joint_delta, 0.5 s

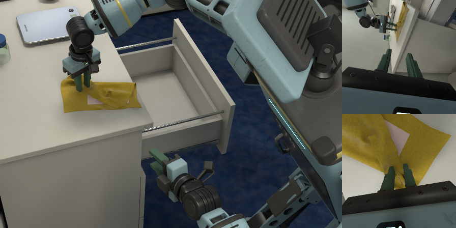R joints -44 114 45 72 107 -66 66, 504 -578 837, 0 0 -100, 92 40 0, 21. L joints 72 17 -75 108 -139 23 -83, 418 -172 898, 21 -95 -21, -4 20 -98, 36. Torso joints 401. Camera 813 730 2064, -30 -64 -71, -93 37 6

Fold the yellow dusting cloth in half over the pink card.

R494520492483502477502486
